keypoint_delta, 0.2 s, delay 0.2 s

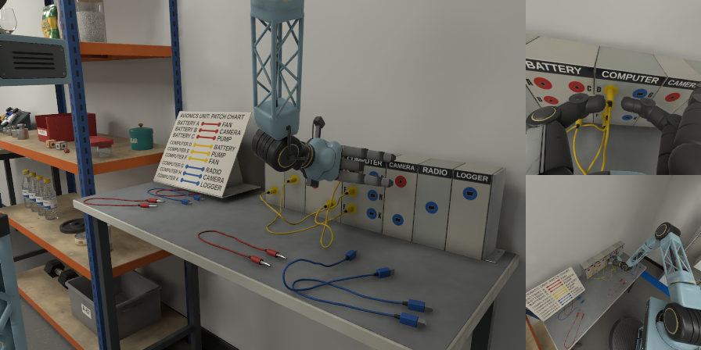R 215 243 1046, 68 33 66, 72 -11 -68, 21, tips 0 -23 158, 30 123 159, 0 21 160, -30 124 157. Base. Camera 412, 0 24 97, 100 1 0

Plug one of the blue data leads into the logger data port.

R487448491488556472481556478t500500500i500502498m500501500r500500499 B500500500
